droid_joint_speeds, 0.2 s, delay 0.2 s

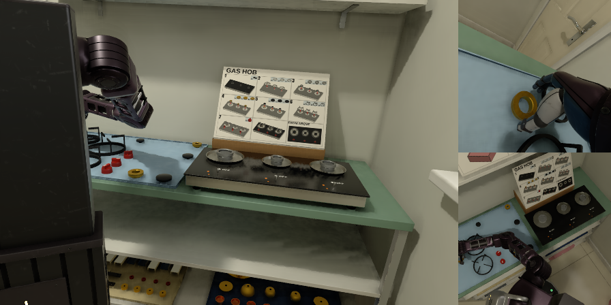R joints 54 19 -59 76 42 -60 19, 599 -13 41, 0 1 -100, 87 48 0, 69, tips 13 -2 104, 20 80 105, 5 80 105, -8 34 55, -18 33 50. Torso joints 716. Base. Camera -664 -162 417, 87 -37 -33, -37 -93 6

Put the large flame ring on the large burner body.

[-0.02, -0.03, -0.04, -0.09, 0.00, 0.04, -0.07, 0.14, 0.000, 0.000, 0.000, 0.000, 0.000, 0.000, 0.000, 0.000, 0.000, 0.000, 0.000, 0.000, 0.000, 0.000, 0.000, 0.000, 0.000, 0.000, 0.00]
